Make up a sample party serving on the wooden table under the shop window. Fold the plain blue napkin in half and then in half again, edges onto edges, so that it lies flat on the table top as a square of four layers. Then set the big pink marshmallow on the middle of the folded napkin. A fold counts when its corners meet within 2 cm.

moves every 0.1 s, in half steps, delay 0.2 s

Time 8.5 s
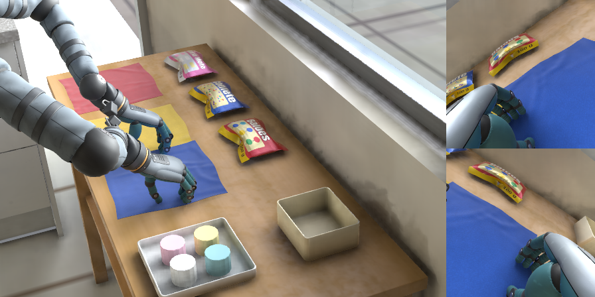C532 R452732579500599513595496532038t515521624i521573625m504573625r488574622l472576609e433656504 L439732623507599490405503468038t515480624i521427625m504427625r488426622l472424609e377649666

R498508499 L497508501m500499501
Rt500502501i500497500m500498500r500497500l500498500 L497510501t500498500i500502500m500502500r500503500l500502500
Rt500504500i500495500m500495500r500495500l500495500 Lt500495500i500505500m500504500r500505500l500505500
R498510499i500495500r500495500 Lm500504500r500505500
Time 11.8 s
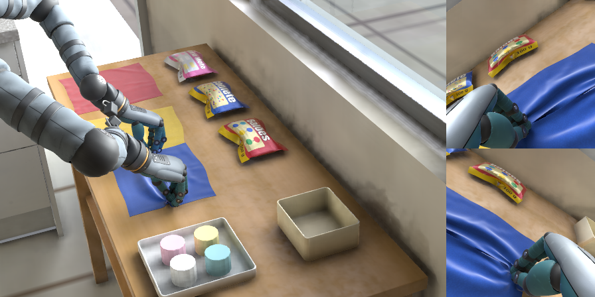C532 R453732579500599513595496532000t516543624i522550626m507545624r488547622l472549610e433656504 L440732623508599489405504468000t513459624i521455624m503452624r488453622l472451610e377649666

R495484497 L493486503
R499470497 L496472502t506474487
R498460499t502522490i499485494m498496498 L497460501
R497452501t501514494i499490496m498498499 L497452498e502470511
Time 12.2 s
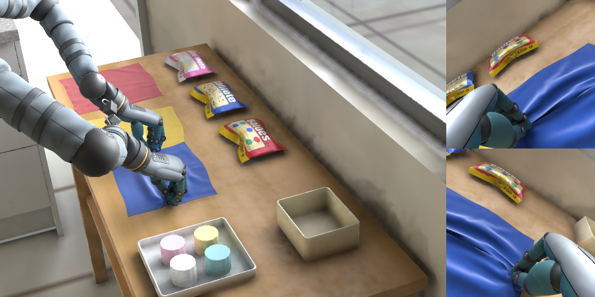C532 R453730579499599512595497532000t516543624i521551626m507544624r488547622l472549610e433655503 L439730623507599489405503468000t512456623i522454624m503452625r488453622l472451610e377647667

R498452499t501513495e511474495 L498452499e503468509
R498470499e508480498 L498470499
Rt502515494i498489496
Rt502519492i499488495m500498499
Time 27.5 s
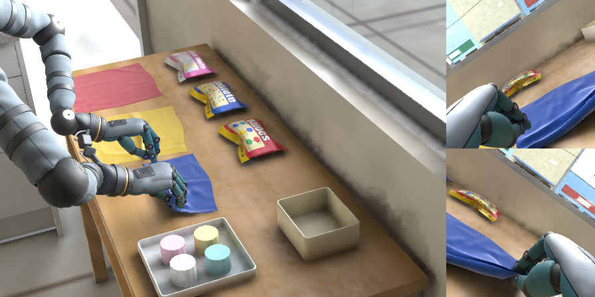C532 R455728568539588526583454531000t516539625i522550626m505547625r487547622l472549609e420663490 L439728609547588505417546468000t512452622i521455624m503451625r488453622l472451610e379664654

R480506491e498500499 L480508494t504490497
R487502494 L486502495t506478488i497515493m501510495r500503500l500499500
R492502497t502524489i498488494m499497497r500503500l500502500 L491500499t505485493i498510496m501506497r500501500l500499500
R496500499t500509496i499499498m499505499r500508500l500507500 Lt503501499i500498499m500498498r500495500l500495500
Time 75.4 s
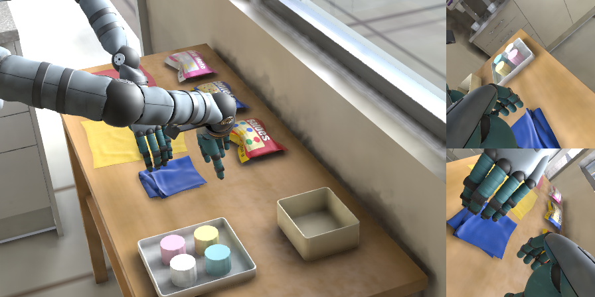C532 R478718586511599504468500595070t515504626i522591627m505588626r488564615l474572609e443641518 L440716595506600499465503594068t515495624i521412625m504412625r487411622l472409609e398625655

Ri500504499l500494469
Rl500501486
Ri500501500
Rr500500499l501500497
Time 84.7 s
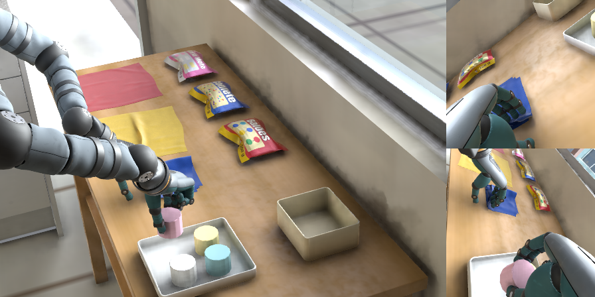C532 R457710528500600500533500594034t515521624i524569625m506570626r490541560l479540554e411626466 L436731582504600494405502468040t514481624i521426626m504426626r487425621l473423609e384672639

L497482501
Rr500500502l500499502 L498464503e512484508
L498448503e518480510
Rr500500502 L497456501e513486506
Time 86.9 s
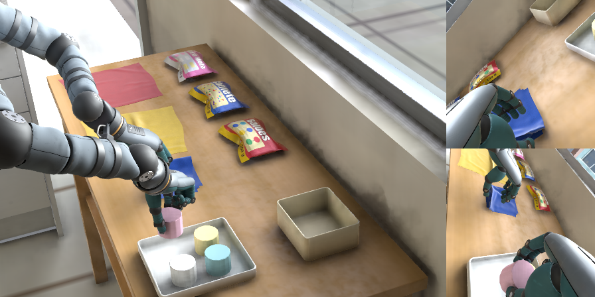C532 R457710528500600500533500594035t515520625i524569625m506570626r490541565l479539559e411626467 L444721583494599512403498474040t514481624i521426626m504426626r487425621l473423609e395664632

L537496503529510515500e525486442
R496498502 L535502505527510514500e519490440
L534516504521508512500
L529526503513506506500
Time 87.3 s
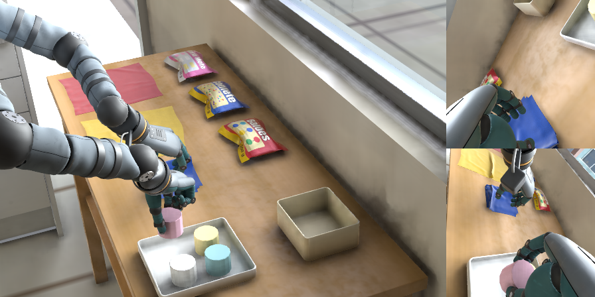C532 R457710528500600500533500594035t515520625i524569625m506570626r490541565l479539559e411626466 L452721584484592535402491481040t514481624i521426626m504426626r487425621l473423609e401661619

L517530504506504502500
L508528506
L505524503e490512479
L502520501e489514480
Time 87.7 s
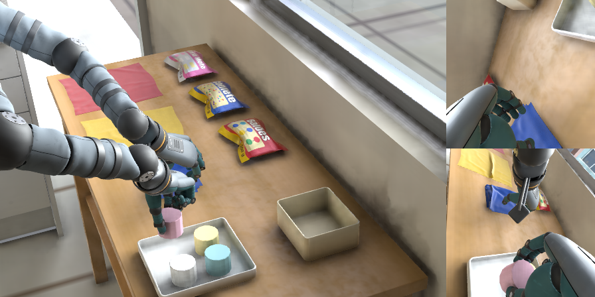C532 R457710528500600500533500594035t515520625i524569625m506570626r490541565l479539559e411626466 L458727585481588544402487484040t514481624i521426626m504426626r487425621l473423609e402661612

L497514501
L497508501
L499506504i500499500
L500504507
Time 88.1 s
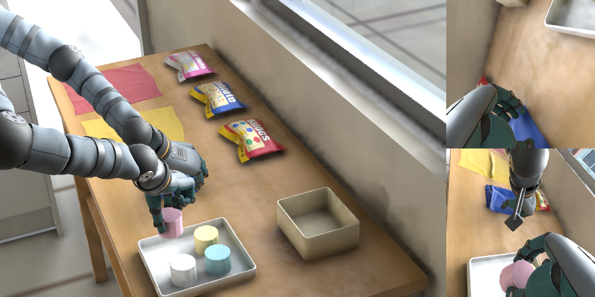C532 R457710528500600500533500594035t515520625i524569625m506570626r490541565l479539559e411626466 L459730586482588543402488484039t514481624i521427625m504426626r487425621l473423609e400663609

L500502510
L501502513i501496501
L501502513i501495501
L501502513
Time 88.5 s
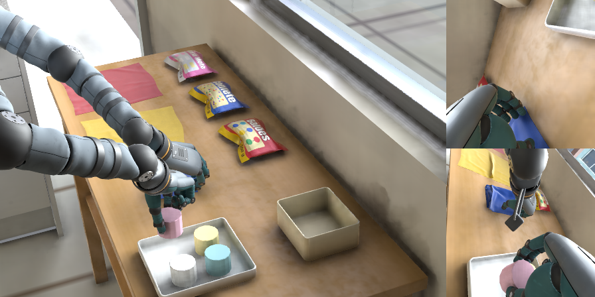C532 R457710528500600500533500594035t515520625i524569625m506570626r490541565l479539559e411626467 L459731586482588543402488484039t514481624i521429625m504426626r487425621l473423609e400662610

L500502510i500494501
L499502509i500493501
hold
L497500505i501492501
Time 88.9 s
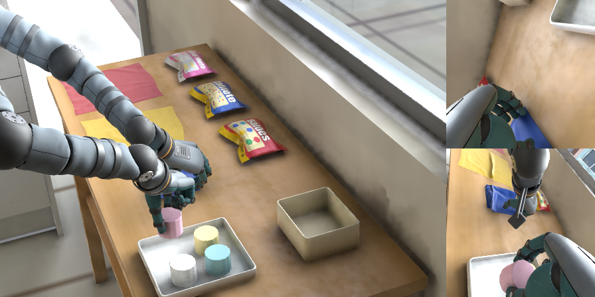C532 R457710528500600500533500594035t515520625i524569625m506570626r490541565l479539559e411626467 L460730587482588543402488484039t514481624i521429625m504426626r487425621l473423609e400662610

L495490504
L495476504
L491452506i500500499
L486438510i499504499
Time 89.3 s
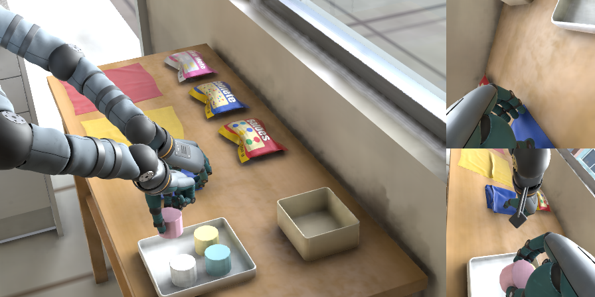C532 R457710528500600500533500594035t515520625i524569625m506570626r490541565l479539559e411626467 L460729588482588543402488484042t514481624i522421626m504426626r487425621l473423609e401662612

L488458507
Li500503500
hold
hold
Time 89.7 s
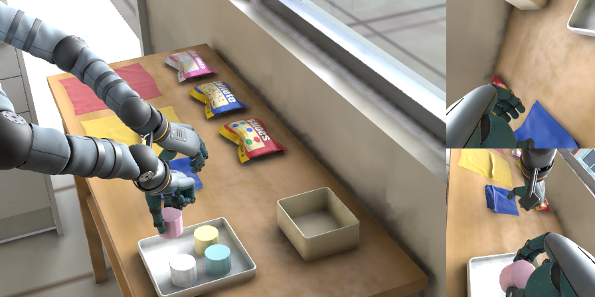C532 R456710528500600500533500594035t515520625i524569625m506570626r490541565l479539559e411626466 L459720589482588543402488484041t514481624i521424625m504426626r487425621l473423609e402660617

R493500532498498499500 L485480526492508497500t501502500i500498500m500498499r500498500l500498500
R490500561498496499500 L472460551486516493500i500498500
R489500580500496500500 L467450570481518489500t500504500i500496500m500496500r500496500l500496500
R489500584500496500500 L463446572478520490500t500503500e454480624
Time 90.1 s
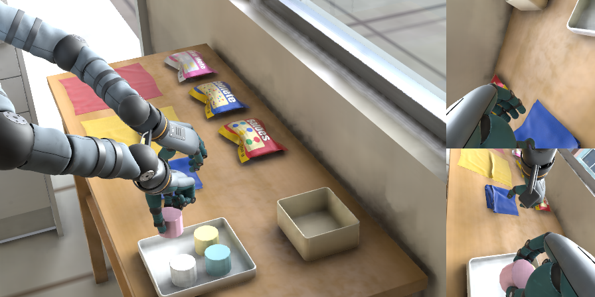C532 R456710532500600500532500595035t515520625i524569625m506570626r490541565l479539559e415626469 L457717592485590541401489488042t515482624i521425625m504425625r487424621l473422609e400660628

R490500575500496500500 L465450566481520492500t500504500i500497500m500497500r500496500l500497500
R491500556e531510529 L471466550486516495500m500498500l500498500
R491500545501498498500e521516522 L474480538491512499500
R492500540501496498500e519524522 L477482537491510499500
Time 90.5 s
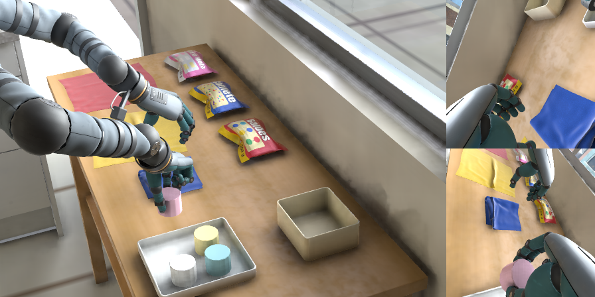C532 R455710549500600499529501596035t515520625i524569625m506570626r490541565l479539559e424627476 L451707606497596528400496504050t515485624i521421625m504421625r487420621l473419609e389656652

R492500540e509540516 L479484539491508499500t500501500i500499500m500499500r500499500l500499500
R493500539500498500500e497556508 L480490537493508500500
R495500533e491560506 L480492533496508499500m500499500l500499500
R495500528e492558512 L481494531496506499500
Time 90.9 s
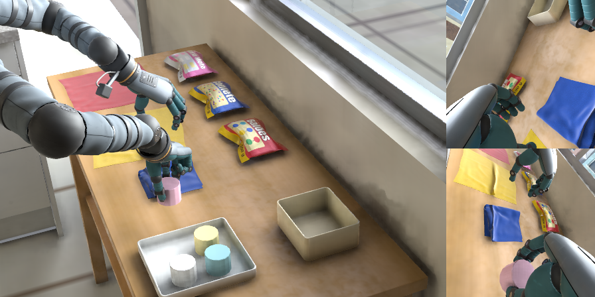C532 R454711557500600500527500596035t515520625i524569625m506570626r490541565l479539559e426632479 L447704613500597523401497511052t515487624i521420625m504420625r487419621l472418609e383654659

R494498530501498498500e495554518 L481494531494506501500
R496498531e495550521 L481496531493506500500
R496500545501498498500e496562534 L474492545491510499500t500501500i500498500m500499500r500499500l500499500
R492500569500496500500e499580558 L460490569488516499500i500499500r500500501l500500499
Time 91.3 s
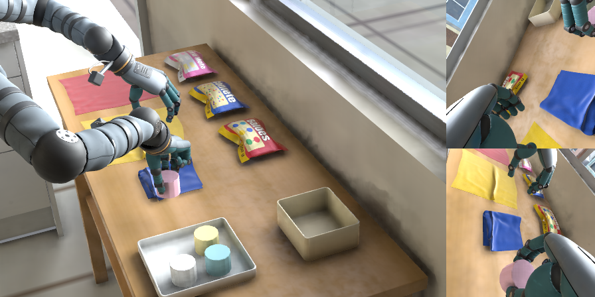C532 R453711564500600500526500597035t515520625i524569625m506570626r490541565l479539559e424647482 L443702620501598518402498517053t515487624i521420625m504419625r487419621l472417609e373650668

R489500584500496500500e503582574 L453486584486520500500t500502500i500497500m500498500r500498500l500498500
R488500589501496498500e504568583 L450484587484520502500t500501500i499500500m500499500r500499500l500499500
R489504584501494498500e506552584 L451484585484520502500t500503500i500497500m500497500r500497500l500497500
R490508583498494499500e506540587 L454484585484520499500i500498500
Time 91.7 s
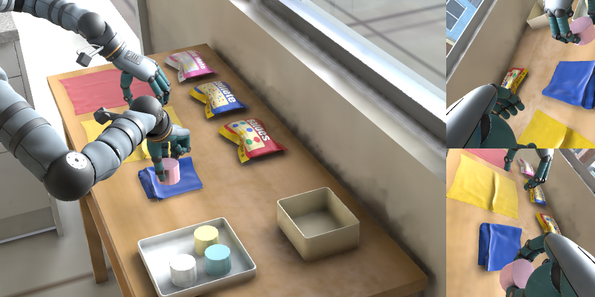C532 R452711580500600500523500597035t515520625i524569625m506570626r490541565l479539559e424663496 L435700635503600509404500530056t515488624i521418625m504418625r487418622l472415609e353640677

R492522569e493540578 L467488560488516499500
R493538549501498498500e476544561 L485494526
R496546527e473536540 L497498501
R498542513 L500498493500500500500
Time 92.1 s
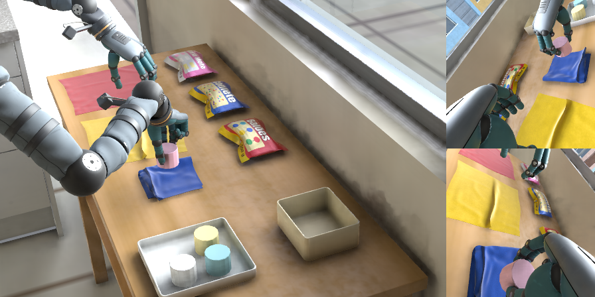C532 R450715597500600499520501598035t515520625i524569625m506570626r490541565l479539559e422672513 L427697651503600499409504541060t515491624i521416625m504416625r487415622l472413609e342633679

R497534505
R496526502
R497522501
R498518499
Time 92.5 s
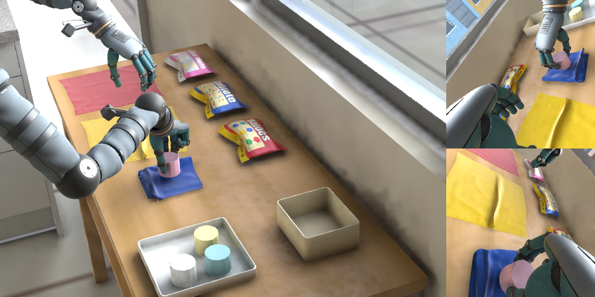C532 R450724600500600500519500598035t515520625i524569625m506570626r490541565l479539559e419676516 L427697650504600498409504541060t515491624i521416625m504416625r487415622l472413609e342634679

R498510499t500501499i500501500m500500499
Rt500495500i500509501m500507500
R499500497t500489500i500516501m500515500r500500501l500500501
Rt500488500i500516500m500515500
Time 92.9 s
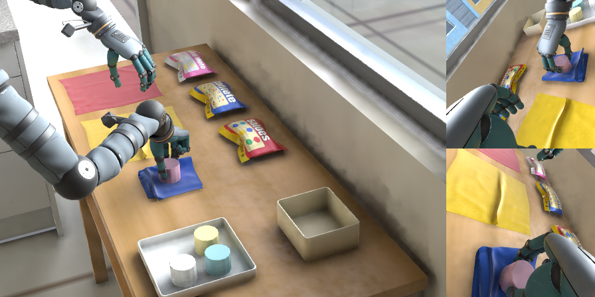C532 R450727600500600500519500598037t515519624i524570625m506571626r490541565l479539559e419676517 L427697651503600498409504541060t515491624i521416625m504416625r487415622l472413609e342634679

Ri500510499
Rm500504499
hold
hold
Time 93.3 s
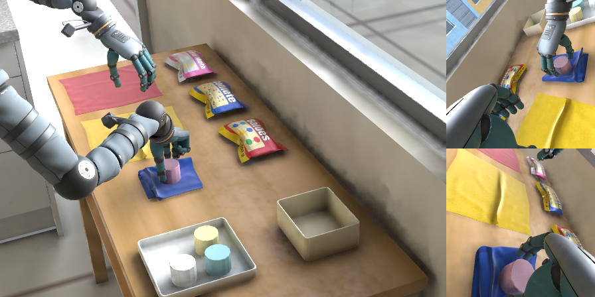C532 R450727600500600500519500598065t515507625i524587626m506587626r491541566l479539560e419676516 L427697650503600498409504541060t515491624i521416625m504416625r487415622l472413609e342634679

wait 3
R501498496
L499498494
hold
R498500496
hold
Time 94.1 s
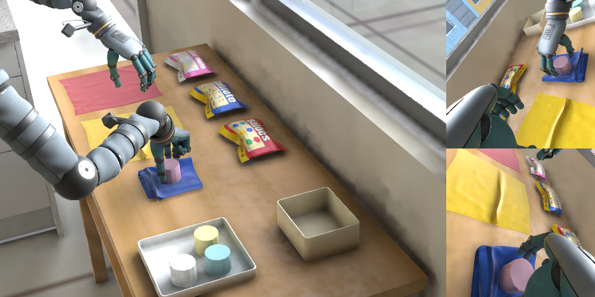C532 R450727600500600500519500598066t515506624i524587625m506587625r491541566l479539560e419676516 L427697650503600498409504541060t515491624i521416625m504416625r487415622l472413609e342634679

hold
R498460499t500498500i500503500m500502500
R499422497m500503500
R501410488t500496500i500505500m500505500e508492498
R501418474i500502500m500503500e501498496
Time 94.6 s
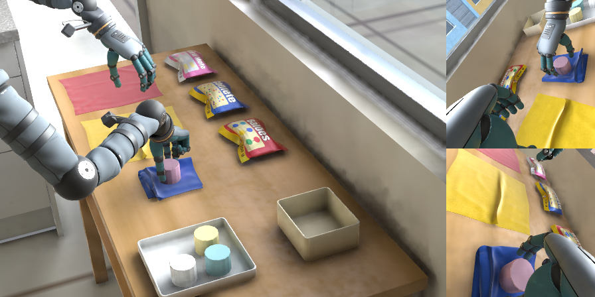C532 R450721600501600500519500598068t515505624i524589625m506588625r491541566l479539560e421675515 L427697650503600498409504541060t515491624i521416625m504416625r487415622l472413609e342634679

R502436451t500495500i500504500m500505500
R508452428t500497500i500502500m500502500
R509462416t500495500i500505500m500505500
R507466415t500497500i500503500m500502500
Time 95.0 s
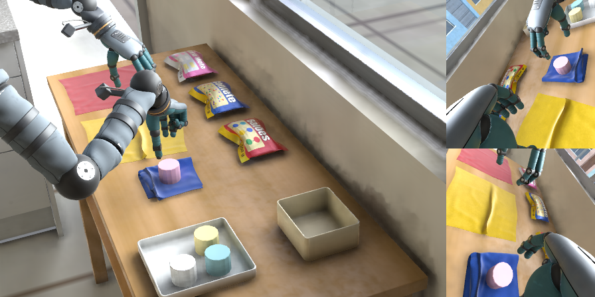C532 R451705592501600500519500598077t515501624i524593625m506593625r491541566l479539560e420673508 L427697650503600498409504541060t515491624i521416625m504416625r487415622l472413609e342634679

R507466415t500495500i500505500m500505500
R509466416499500502500t500497500i500503500m500503500
R508466418t500496500i500505500m500505500
R507468422t500497500
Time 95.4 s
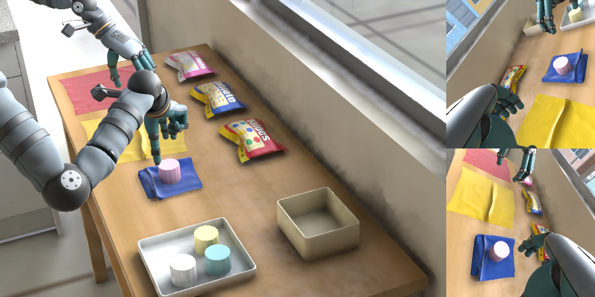C532 R453697574501600500519500598087t515495624i524598625m506598625r491541566l479539560e418667493 L427697650503600498409504541060t515491624i521416625m504416625r487415622l472413609e342634679

R504480452
Rm500501500
R498498499
hold
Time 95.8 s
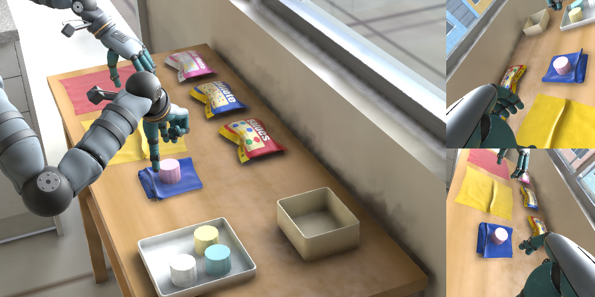C532 R454692561500600500519500598095t515492624i524602625m506601625r491541566l479539560e416661485 L427697650503600499409504541060t515491624i521416625m504416625r487415622l472413609e342634679

hold
R498500499
hold
hold
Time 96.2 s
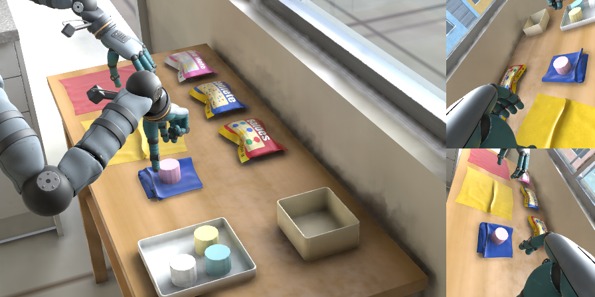C532 R454692561500600500519500598095t515492624i524602625m506602625r491541566l479539560e416661485 L427697650503600498409504541060t515491624i521416625m504416625r487415622l472413609e342634679

hold
hold
hold
hold
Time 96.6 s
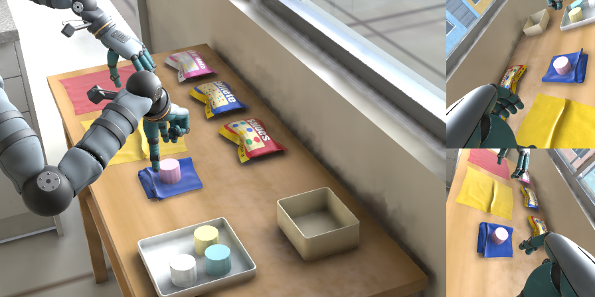C532 R454692561500600500520500598095t515492624i524602625m506602625r491541566l479539560e416661485 L427697650503600499409504541060t515491624i521416625m504416625r487415622l472413609e342634679

hold
hold
hold
hold
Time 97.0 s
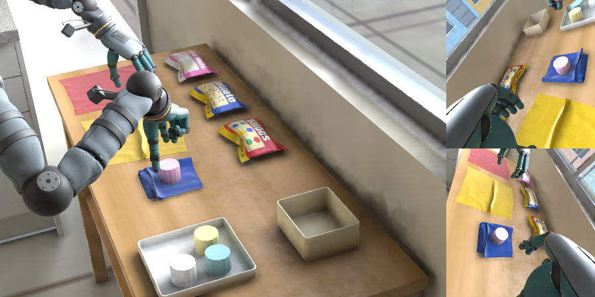C532 R454692561500600500520500598095t515492624i524602625m506602625r491541566l479539560e416661485 L427697650503600499409504541060t515491624i521416625m504416625r487415622l472413609e342634679

done
